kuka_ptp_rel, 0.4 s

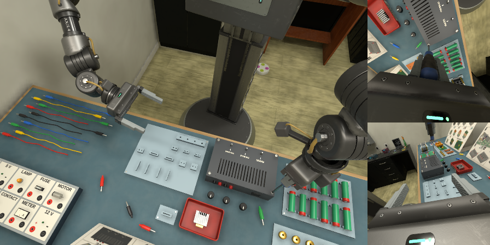R joints 81 40 -121 92 9 40 -114, 513 -85 167, -11 96 -25, 99 12 0, 110. L joints 116 41 -126 105 -67 14 -148, 517 342 215, 0 0 -100, -88 47 0, 29. Torso joints 778. Base. Camera 777 200 719, -45 -28 -85, -50 86 -2

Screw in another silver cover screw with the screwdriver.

R: PTP_REL {A1 -0.01, A2 -0.05, A3 0.01, A4 -0.05, A5 -0.01, A6 0.00, A7 0.02}
L: PTP_REL {A1 0.57, A2 0.11, A3 0.52, A4 -0.14, A5 -0.84, A6 0.78, A7 2.08}
L: GRIP(0.1)
